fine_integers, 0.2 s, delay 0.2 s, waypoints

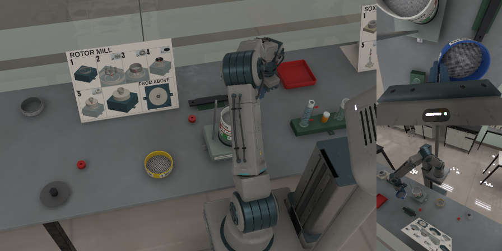R -145 -508 170, 1 0 -100, 31 -95 1, 3. Base. Camera 333 424 1238, -12 -61 -78, -98 20 0
-14474,-50788,16981,30973,4878,138,286,0,0,0

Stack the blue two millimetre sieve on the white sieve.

-8883,-47624,22412,31013,4979,203,25,8,1,-6
